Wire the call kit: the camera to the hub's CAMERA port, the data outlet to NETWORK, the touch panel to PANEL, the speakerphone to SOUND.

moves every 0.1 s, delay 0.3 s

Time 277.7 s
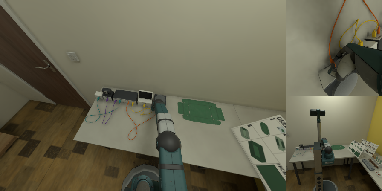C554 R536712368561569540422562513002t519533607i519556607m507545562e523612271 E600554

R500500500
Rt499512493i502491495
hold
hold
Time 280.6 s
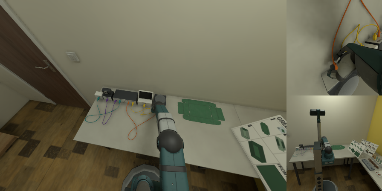C554 R536712363561568540422562513009t517529607i518564608m506544574e523605270 E600554

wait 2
Rt500505499i500495500
hold
Rt500504500i500495500
Rt500502500i501495500
Ri501495500
Rt500502500i501495500
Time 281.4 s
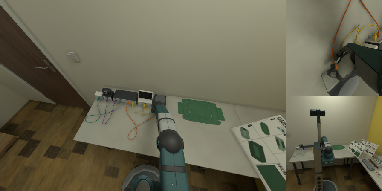C554 R536713362561569540422562513004t517533606i518560608m506544574e523605270 E600554

Rt500503500i500495500
Rt500499500i500495499
Rt500498500i500495499
Ri501495499
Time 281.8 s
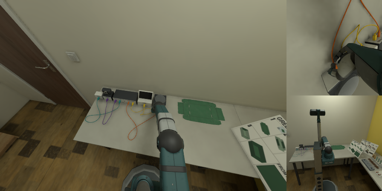C554 R536713362561569540422562513000t517535606i519556608m506544574e523605270 E600554

Ri501495499
R500500502t501503499i501498498
R500501503t501507497i501494496m500500498
R500501505t501511495i502491494m500500497
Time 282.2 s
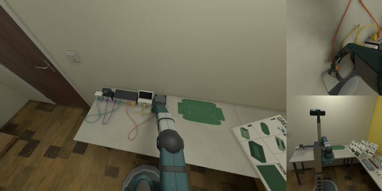C554 R536713362561569540422562513000t517533607i519552609m506544574e523605270 E600554

R501500506t501512494i502490493m500500497
R501499508m500500497
R502499509m500500497
R502499510m500500497
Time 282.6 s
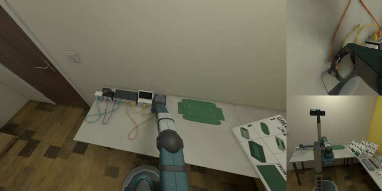C554 R536713363561569540422562513000t518535606i519551608m506544572e523606270 E600554

R502499511i502490494m500500497
R502498512
R502499512m500500497
hold
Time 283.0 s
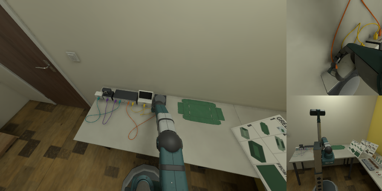C554 R536714365561569539422562512000t519536605i519551607m506544569e524609271 E600554

R502498510501501500500m500500497
hold
hold
R502497507t499510497m500501499
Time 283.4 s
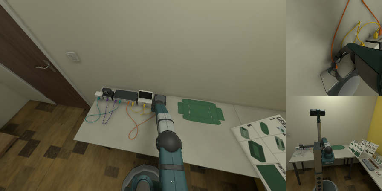C554 R536714366561569540422562512000t519536604i520551606m506544565e524611272 E600554

R501496504t499506498i501495497m500500502
R499493502t499499502i499505500m500500506
R497490500500499500500t498494502i498512501m500498508
R494486497t498493502i497512501m500499508
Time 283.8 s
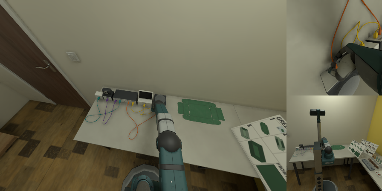C554 R536714366561569539422561513000t519536604i520551607m506544563e524610271 E600554

R492483493500499500500t498494501i498510501m500500505
R492477491500499500500i499503500
R493473491t500500499m500501501
R495474492i500499500
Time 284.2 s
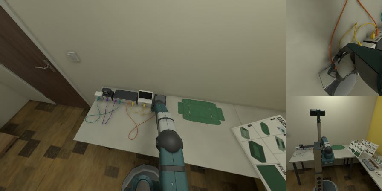C554 R535710365561569540422561513006t518531606i518562608m506543571e523605270 E600554

R497480493t500501500
R499489496
hold
R501499500
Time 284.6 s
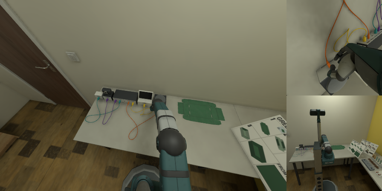C554 R532700361560569541422561512010t517529606i517565608m506543574e522593268 E600554

hold
hold
hold
Rt500499501i500501502m500500501
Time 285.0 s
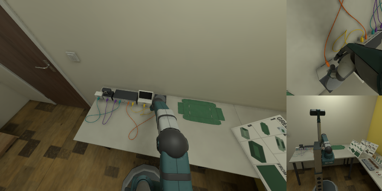C554 R532697360560569541422561512009t517530606i517565608m506544574e521590267 E600554

R500500500500499500500t501493509i499509511m499500511
Rt501478517i498523517m498514535
Rt500469516i502533513m498544547
Rt498468507i503526505m498558537
Ri503514500m500549515
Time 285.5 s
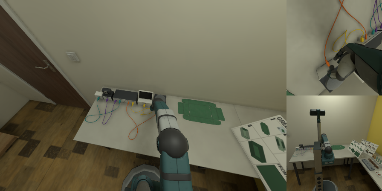C554 R532697360560569541422561511016t518525612i517571616m506543582e521590267 E600554

Rt498489498i503507498m500523501
Rm500509499
hold
hold
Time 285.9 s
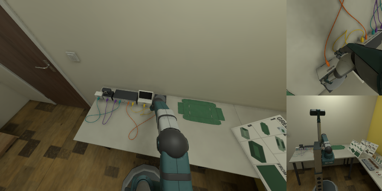C554 R532697360560569541422561511096t516491624i519603625m504602626e521590267 E600554

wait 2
R507494494499506502500t500516501i500490500m500488500
R516489489498513504500
R528482483497521507500t500514501i500490500m500488500
R536479478497527508500t500512500i501491499m500488500
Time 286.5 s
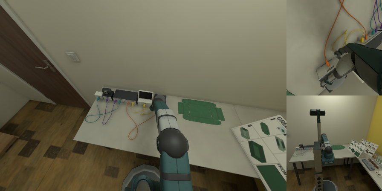C554 R532697360560569541422561511096t515488623i521602625m504606625e521590267 E600554

R539477476497530509500t500506500i500490500m500488500
R540477475496531509500t500505500i500491500m500489500
R540477476496532509500t500504500m500495500
R541478477497532508500t500504500m500499500
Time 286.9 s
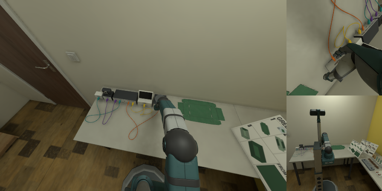C554 R542691353562575522423555530069t515506625i521589626m504591625e526583264 E600554

R542478477497532508500t501517498i500490499m500496499
R541479477497531508500t500503500i500497500m500498500
R541479477498532507500t499497500i500502500m500499500
R541479477498531507500m500501500
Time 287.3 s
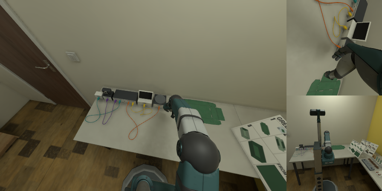C554 R558682343556583492437548560054t515512625i521581626m504581625e535575259 E600554

R540478476498531507500m500501500
R540477476498532507500
R541478476498532506500
R542478476498532506500
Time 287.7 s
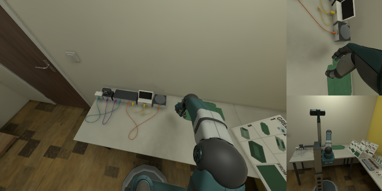C554 R573674332537587468464545582050t515515624i521579626m504580625e543570254 E600554

R542479475498532506500
R542479473498532505500
R541480472498531505500
R541480472499531505500
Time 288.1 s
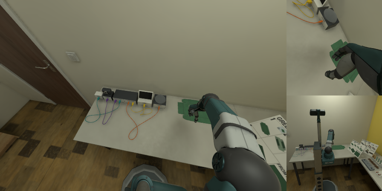C554 R591664321508588453504546589052t515513624i521580626m504580625e553566247 E600554

R541480472499532505500
R539479473499532505500
R538479473498532504500
R538480473498532504500
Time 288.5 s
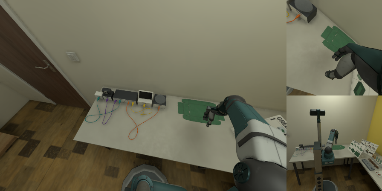C554 R605657311483587454535549580052t515513624i521580626m504580625e559565242 E600554

R540480472498532504500
R541479472498532504500
R540479472498531504500
R537480473498530503500
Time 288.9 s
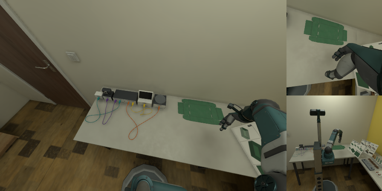C554 R619648300459584466564554555052t515513624i521580626m504580625e567565236 E600554

R529484478498525503500
R521488484499518502500
R511494492499509501500
R504498497500503500500
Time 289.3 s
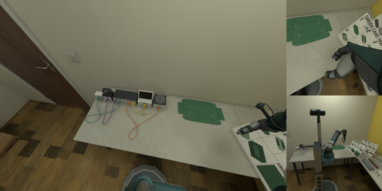C554 R635640290443581486578559521052t515513624i521580626m504580625e575568231 E600554

hold
hold
hold
B505500500
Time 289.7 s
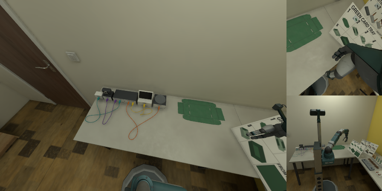C554 R641636286440580495580560507052t515513624i521580626m504580625e578571229 E600554

B514500500
B526500500
B536500500
B545500500
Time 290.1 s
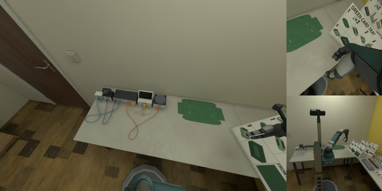C554 R641636286440580495580560507052t515513624i521580626m504580625e579571229 E600554

B553500500
B561500500
B566500500
B570500499
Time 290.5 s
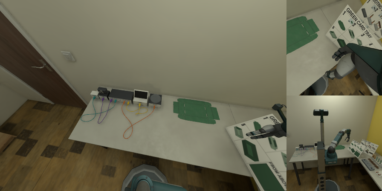C554 R641636286440580495580560507052t515513624i521580626m504580625e578570229 E600554

B572500499
B572500500
B571500500
B568500500
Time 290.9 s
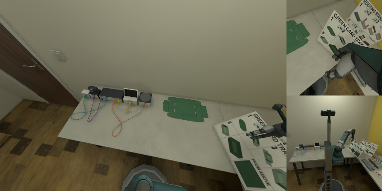C554 R640637286440580495580560507052t515513624i521580626m504580625e578571229 E600554

B563500500
B556500500
B549500500
B541500500
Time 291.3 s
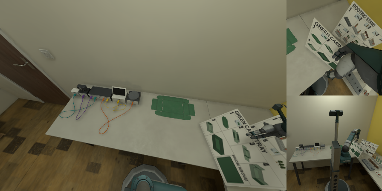C554 R640637286440580495580560507052t515513624i521580626m504580625e578571229 E600554

B530500500
B520500500
hold
hold
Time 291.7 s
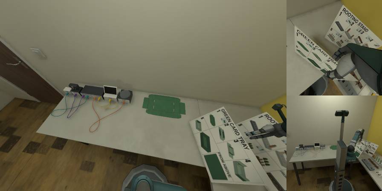C554 R640637286440580495580560507052t515513624i521580626m504580625e577571229 E600554

hold
hold
hold
R500506499
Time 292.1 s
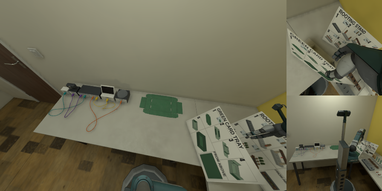C554 R640637286440580495580560507052t515513624i521580626m504580625e578571229 E600554

R499512499
R500520499
R501526499
R499528499
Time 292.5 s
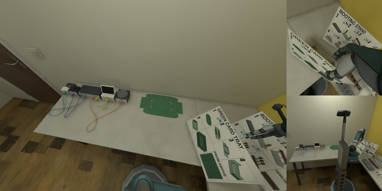C554 R640637286440580495580560507052t515513624i521580626m504580625e578571229 E600554

R496527499
R493524499500500500500
R492521499
R494516499
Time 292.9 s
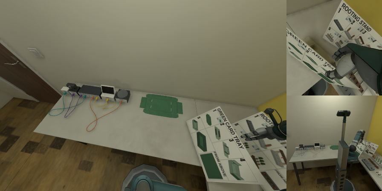C554 R640647286440580495580560507052t515513624i521580626m504580625e579572230 E600554

R496512499500500500500
R498506499
hold
hold
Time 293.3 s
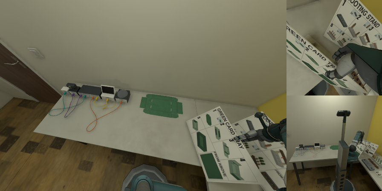C554 R638656285440580495579560507052t515513624i521580626m504580625e578572230 E600554

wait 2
Rt500506500i500495500m500495500
R500500500
Ri500495500m500495500
Rt500504500i500494500m500495500
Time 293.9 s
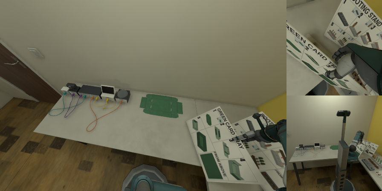C554 R637657285440580495579560507052t515513624i521580626m504580625e578572230 E600554

Rt500504500i500494500m500495500
Rt500504500i500494500m500495500
Rt500504500i500494500m500495500
Rt500504500i500494500m500495500
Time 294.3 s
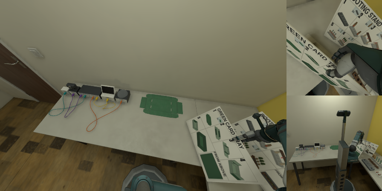C554 R637657285440580495579560507040t515519624i521574626m504574625e578572230 E600554

Rt500504500i500494500m500495500
Rt500505500i500494500m500495500
Rt500505500i500494500m500495500
Rt500505500i500494500m500495500
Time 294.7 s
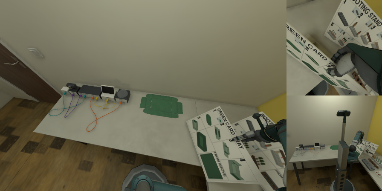C554 R637657285440580495579560507028t515524624i521566626m504568625e578572230 E600554

Rt500505500i500494500m500495500
Rt500505500i500494500m500495500
Rt500505500i500493500m500495500
Rt500505500m500495500
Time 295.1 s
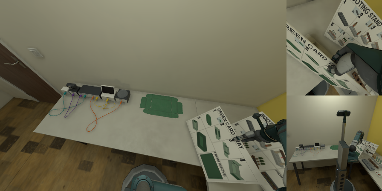C554 R637657285440580495579560507015t515530625i521559626m504561625e578572230 E600554

Rt500505500i500497499m500495500
Rt500505500i500499499m500495500
Rt500506498i500493498m500499499
Rt502517493i499485494m500496497
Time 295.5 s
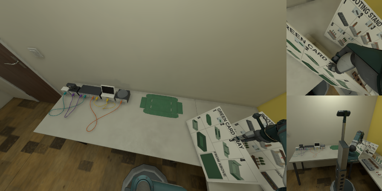C554 R637657285440580495579560507002t515536625i521552626m504554625e578572230 E600554

Rt503528486i498478489m501492494
Rt504530485i496477488m501491495
Rt503531485
hold
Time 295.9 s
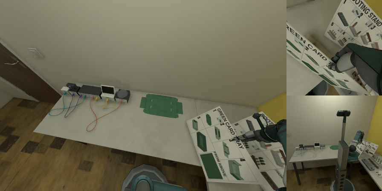C554 R637657285440580495579560507000t516538624i522551626m504552625e578572230 E600554

Ri497477488
hold
R501499499
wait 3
R495497500
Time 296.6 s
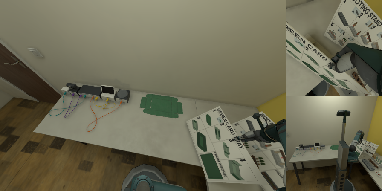C554 R637657285440580495579560507000t515539624i521551626m505551624e578572230 E600554

R490495500
R484492499
R480490499
R479487499
R480483499
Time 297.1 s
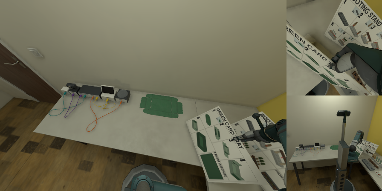C554 R635657285440580495579560507000t515539624i521550626m505551624e577570230 E600554

R483479498
R486476498
R490479498
R493484499
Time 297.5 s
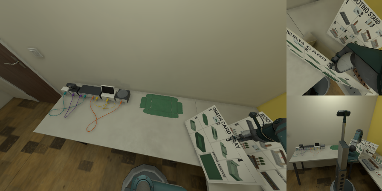C554 R628652285440580495580560507000t515538624i521550625m505551624e572562228 E600554

R496492500
Rt505531485m500493497
hold
hold
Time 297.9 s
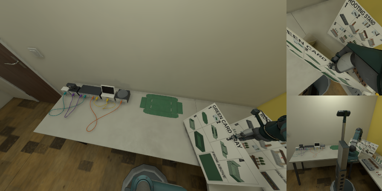C554 R623644284440580495580560507000t515538624i521550625m505551624e567557226 E600554

R500499499
hold
hold
hold
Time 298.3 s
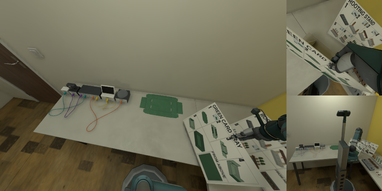C554 R622643284440580495580560507000t515538624i521550625m504552624e567557226 E600554

hold
R492500503500496501500
R482500507500492501500
R471499513500488501500
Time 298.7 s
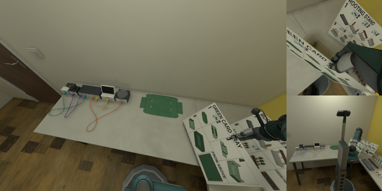C554 R622643284440580495579560507000t515538624i521550625m504552624e567557226 E600554

R463498517500486500500
R460499519500484501500
R460500520500483501500
R461500520500483501500
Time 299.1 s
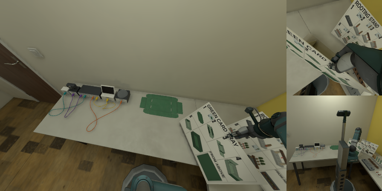C554 R616644287441580489578561515000t515538624i521550625m504551624e564555227 E600554

R462499520500484500500
R462498519500484500500
R462499518500484501500
R462499518500483501500
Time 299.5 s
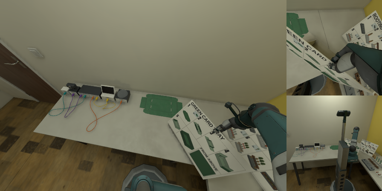C554 R600644294445579475572561533000t515538624i521550625m504552624e557553230 E600554

R461499518500483501500
R461499517500483500500
R460499517500484500500
R460499517500484501500
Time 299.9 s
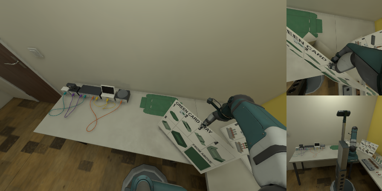C554 R585644302452579463563561549000t515538624i521550625m504552624e550552234 E600554

R460499517500484501500
R461499517500484501500
R461499518500484501500
R461499518500483501500
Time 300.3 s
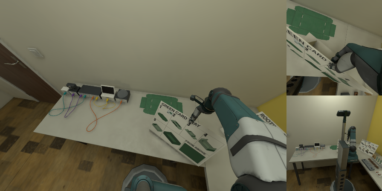C554 R568644309462580452549561562000t515538624i521550625m504552624e543552238 E600554

R462499517500483501500
R462499517500483501500
R462499517500484501500
R468499514500487501500
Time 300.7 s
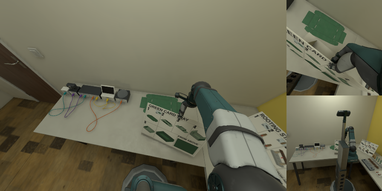C554 R553644316475579445533561572000t515538624i521550625m504552624e536554242 E600554

R476499510500491500500
R487499504
hold
R500499500500500501500
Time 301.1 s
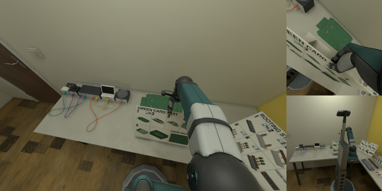C554 R538644322488579440516561578000t515538624i521550625m504552624e530557246 E600554

Rt506531484m500494497
hold
B495500500
B486500500
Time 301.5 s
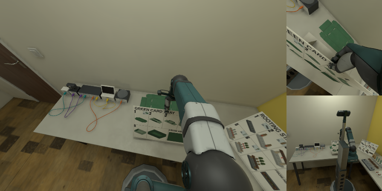C554 R535644324490580440513561578000t515538624i521550625m504552624e529557247 E600554

R499499499499500500500 B474500500
R497499500 B464500500
B454500500
B447500500
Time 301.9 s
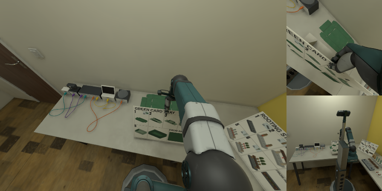C554 R535644324490580440513561578000t516539624i521550626m504552624e528557248 E600554

B440500500
B435500500
B430500500
B428500500
